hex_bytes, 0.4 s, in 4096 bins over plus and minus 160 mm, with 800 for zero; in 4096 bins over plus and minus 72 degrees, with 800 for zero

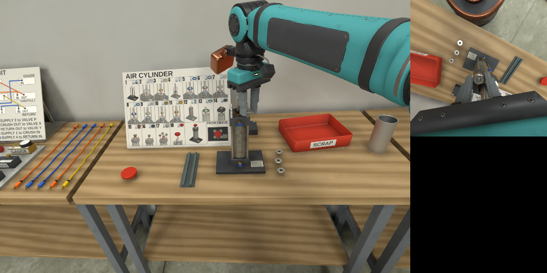R 95 314 592, -1 100 0, -84 -1 -55, 28. Base. Camera 539, -5 56 83, 100 9 0

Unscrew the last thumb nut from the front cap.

7FC8177F78097FBB72C57800800800
